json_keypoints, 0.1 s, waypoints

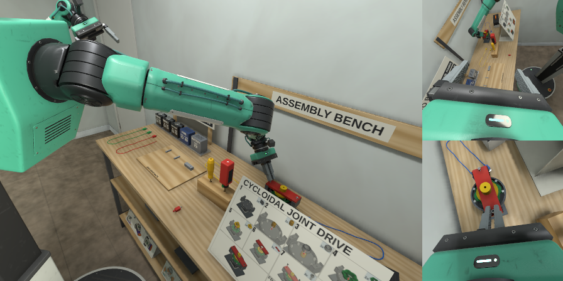R 407 -743 127, -48 -42 -77, -65 76 0, 8. L 525 5 602, -25 -78 -57, -77 52 -37, 110. Base. Camera -357 -576 721, 86 12 -50, 16 -99 4
{"right": {"points": [465.4, -693.5, 219.2, 416.2, -753.8, 126.8, 398.2, -732.8, 126.8]}, "left": {"points": [554.9, 99.1, 670.3, 474.6, 38.5, 578.1, 575.1, -28.5, 626.3]}, "base": [0.0, 0.0, 0.000]}

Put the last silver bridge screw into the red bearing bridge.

{"right": {"points": [464.6, -692.5, 211.1, 413.4, -750.2, 118.7, 400.3, -735.0, 118.7]}, "left": {"points": [554.7, 99.6, 670.2, 474.5, 38.9, 578.1, 574.9, -28.0, 626.4]}, "base": [0.1, -0.7, 0.001]}
